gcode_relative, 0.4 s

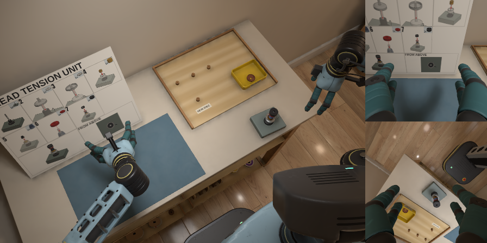R 323 -382 205, 0 0 -100, -65 76 0, 95, tips 19 -55 131, 19 55 131, -19 56 131, -19 -55 131. L 530 222 151, 82 0 -57, 0 -100 0, 112, tips 19 66 131, 19 -66 131, -19 -66 131, -19 66 131. Base. Camera 109 214 1062, 36 -21 -91, -50 -86 0

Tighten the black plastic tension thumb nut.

T1 G91 G1 X-6.1 Y-10.5 Z2.0 A0.1 B0.0 C2.3 S95.3
T2 G91 G1 X-0.2 Y-0.3 Z0.2
